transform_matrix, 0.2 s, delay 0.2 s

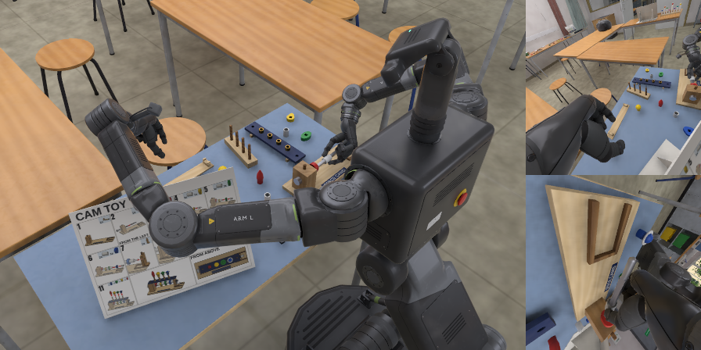R 374 -166 810, 15 93 -34, -86 -5 -50, 7, tips 15 32 124, 15 63 125, 6 45 62, -10 43 56, -22 42 51. L 537 329 1051, -22 -26 -94, -77 64 0, 23, tips 15 -21 124, 15 -73 125, 6 -43 74, -10 -40 66, -22 -39 60. Base. Camera -320 740 1878, 52 -46 -72, -67 -74 0
right matrix: 0.484 -0.863 0.146 0.374 -0.364 -0.046 0.930 -0.166 -0.796 -0.504 -0.336 0.810; gripper: 0.007; thumb: 0.015 0.032 0.124; index: 0.015 0.063 0.125; middle: 0.006 0.045 0.062; ring: -0.010 0.043 0.056; little: -0.022 0.042 0.051
left matrix: -0.603 -0.767 -0.219 0.537 -0.721 0.642 -0.261 0.329 0.341 0.001 -0.940 1.051; gripper: 0.023; thumb: 0.015 -0.021 0.124; index: 0.015 -0.073 0.125; middle: 0.006 -0.043 0.074; ring: -0.010 -0.040 0.066; little: -0.022 -0.039 0.060
base: 0.000 0.000 0.000

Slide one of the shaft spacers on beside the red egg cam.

right matrix: 0.487 -0.861 0.148 0.373 -0.362 -0.046 0.931 -0.121 -0.795 -0.507 -0.334 0.811; gripper: 0.000; thumb: 0.016 0.043 0.121; index: 0.017 0.053 0.122
left matrix: -0.603 -0.767 -0.220 0.537 -0.721 0.642 -0.261 0.330 0.342 0.001 -0.940 1.051; middle: 0.006 -0.044 0.073; little: -0.021 -0.039 0.059
